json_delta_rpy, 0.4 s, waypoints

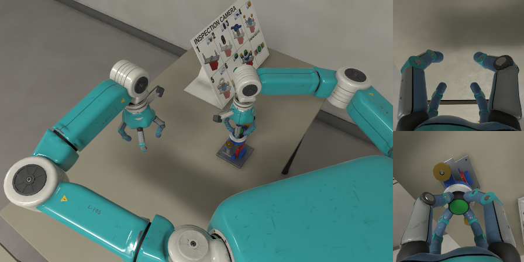R 438 -4 125, 0 0 -100, 83 -56 0, 27, tips 0 -19 123, 20 0 122, 0 21 123, -21 0 123. L 433 298 219, 0 0 -100, -15 -99 0, 67, tips 0 40 123, 40 0 123, 0 -41 124, -40 0 123. Camera -109 305 897, 60 -18 -78, -29 -96 0

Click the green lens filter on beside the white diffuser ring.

{"right": {"position": {"x": 1.2, "y": 0.3, "z": 0.2}, "rotation": {"roll": 0.3, "pitch": -0.3, "yaw": -27.4}, "grip": 0.10, "thumb": {"thumb_x": 0.0, "thumb_y": 14.2, "thumb_z": -7.1}, "index": {"index_x": -19.0, "index_y": -4.0, "index_z": -9.0}, "middle": {"middle_x": 1.0, "middle_y": -18.0, "middle_z": -9.1}, "ring": {"ring_x": 18.9, "ring_y": -4.0, "ring_z": -8.9}}, "left": {"position": {"x": 0.4, "y": -0.1, "z": -0.2}, "grip": 0.54, "thumb": {"thumb_x": 0.0, "thumb_y": -0.3, "thumb_z": 0.0}, "index": {"index_x": 0.3, "index_y": 0.0, "index_z": 0.0}, "ring": {"ring_x": -0.3, "ring_y": 0.0, "ring_z": 0.0}}}
